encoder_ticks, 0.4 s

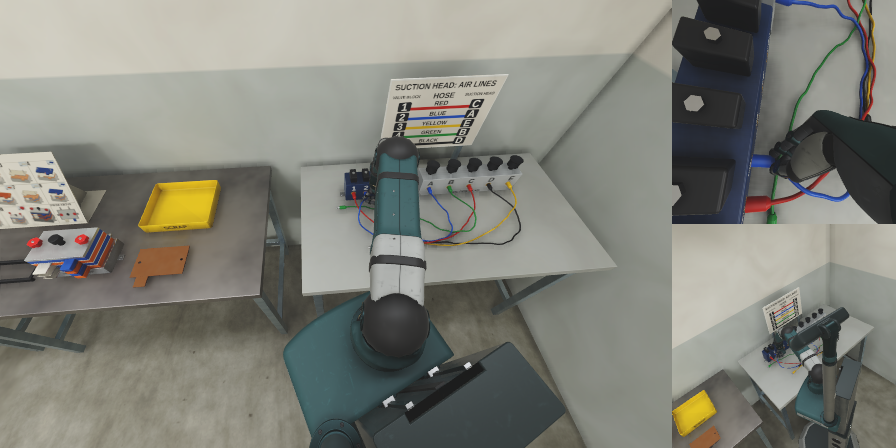R joints 33 73 69 33 114, 598 -325 55, 57 29 -77, -62 -46 -63, 1, tips 14 37 125, 26 54 127, 7 52 127. Torso joints 815. Base. Head -27 56. Camera -1 142 935, 50 -26 -82, -46 -89 0
2428,2879,2835,2419,3342,1,14,37,125,26,54,127,7,52,127,815,0,0,2048,1738,2681

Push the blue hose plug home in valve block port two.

2427,2876,2846,2403,3343,0,16,46,123,23,45,124,6,46,124,815,0,0,2048,1739,2681
